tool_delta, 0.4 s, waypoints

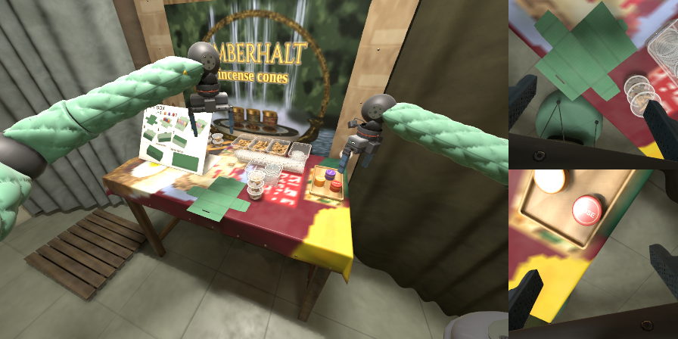R 366 368 545, -5 100 -1, 92 5 39, 110. L -140 243 581, 0 100 0, 97 0 23, 110. Camera 513, 0 57 82, 100 0 0

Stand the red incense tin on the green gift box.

R539500540494499490500 L500500500500500500500
